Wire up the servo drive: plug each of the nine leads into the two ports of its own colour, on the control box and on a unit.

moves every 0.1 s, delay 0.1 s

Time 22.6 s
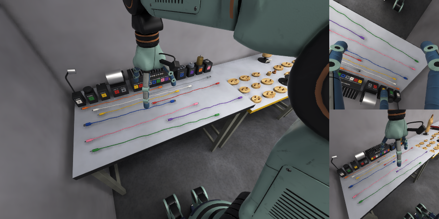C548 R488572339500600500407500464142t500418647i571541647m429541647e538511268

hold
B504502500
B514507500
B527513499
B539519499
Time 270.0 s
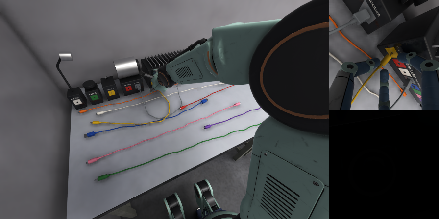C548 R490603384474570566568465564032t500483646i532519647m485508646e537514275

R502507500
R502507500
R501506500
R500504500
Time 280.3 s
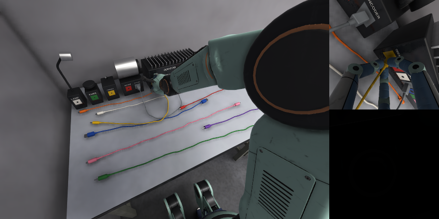C548 R489605386467558575568459561008t500490647i514507647m491505648e537515277

Rt500505500i495502501m506498495
Rt500506498i496502499m509497494
Rt500506496i497501497m512495495
R499501503
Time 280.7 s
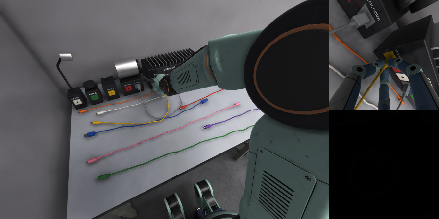C548 R493603383467558575567459562008t500492648i513509649m490506646e542513274

R499501501
R500500500t500499498i501497498m504497499
R501500500i500495498m506495499
Rt500499497i500493497m507493498
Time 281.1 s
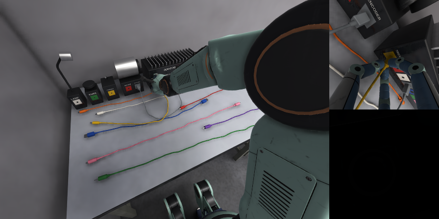C548 R488605386467558575568459561008t500491647i514509647m491506647e537515276

Rt500502498m509492497
Rt500505499i498497500m510493495
Rt500508499i497501501m511494493
hold
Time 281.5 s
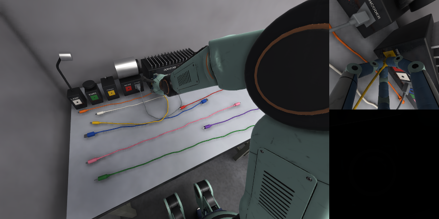C548 R489605386467558575568459561007t500489647i515504646m492503648e537515276

R499500500t500503500i498504501m501501498
Rt500504499i497506501m501500497
Rt500492499i509508500m491505499
Rt500489497i509505498m491505499
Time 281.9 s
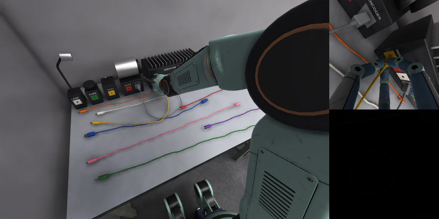C548 R489605386467557575568459561008t500491647i514509647m490506648e537515276

Rt500489497i511501498m490505499
Rt500490500i509502500m494503501
Rt500496502i504502501m498501501
Rt500499502i501502501m500499500
